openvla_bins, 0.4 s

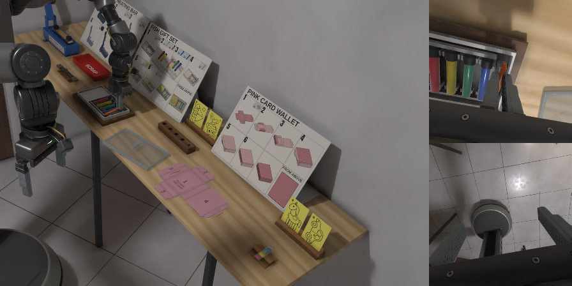R -393 75 1154, -12 79 60, -39 52 -76, 110. L -397 -158 2093, -13 80 59, 63 52 -57, 7. Base. Camera 1226, 11 -79 -60

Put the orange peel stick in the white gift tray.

128 128 128 128 128 128 255 127 133 133 128 128 128 0 128 128 128
